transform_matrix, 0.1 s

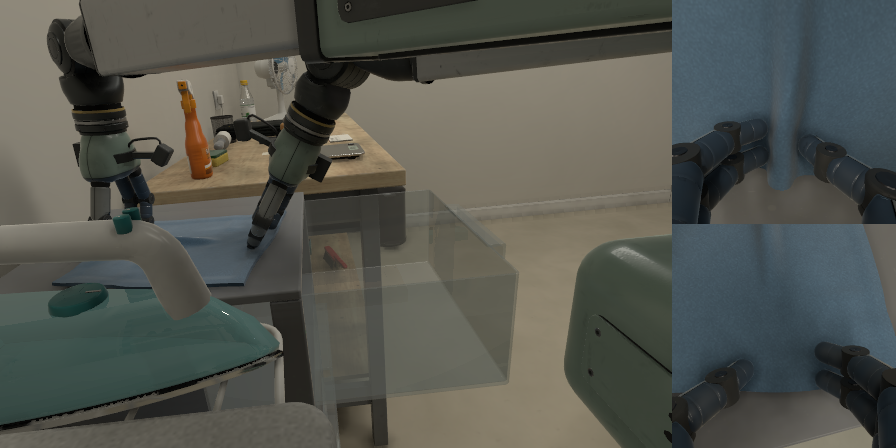R 505 500 901, 18 50 -85, 98 -16 11, 45, tips 0 -31 145, 12 30 147, -12 31 147. L 526 693 899, 4 7 -100, -99 13 -3, 22, tips 0 20 145, 12 -20 146, -12 -19 147. Camera -23 416 1092, 94 -4 -35, -7 -99 -8
right matrix: 0.082 0.981 0.177 0.505 0.853 -0.161 0.497 0.500 0.516 0.110 -0.850 0.901; gripper: 0.045; thumb: 0.000 -0.031 0.145; index: 0.012 0.030 0.147; middle: -0.012 0.031 0.147
left matrix: -0.124 -0.991 0.039 0.526 -0.990 0.127 0.067 0.693 -0.071 -0.030 -0.997 0.899; gripper: 0.022; thumb: 0.000 0.020 0.145; index: 0.012 -0.020 0.146; middle: -0.012 -0.019 0.147

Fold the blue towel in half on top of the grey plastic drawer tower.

right matrix: 0.080 0.980 0.180 0.505 0.855 -0.160 0.493 0.500 0.513 0.114 -0.851 0.898; gripper: 0.048; thumb: 0.000 -0.034 0.145; index: 0.012 0.031 0.146; middle: -0.012 0.031 0.146
left matrix: -0.125 -0.992 0.037 0.526 -0.990 0.127 0.065 0.693 -0.069 -0.028 -0.997 0.896; gripper: 0.014; thumb: 0.000 0.016 0.145; index: 0.012 -0.015 0.146; middle: -0.012 -0.014 0.147
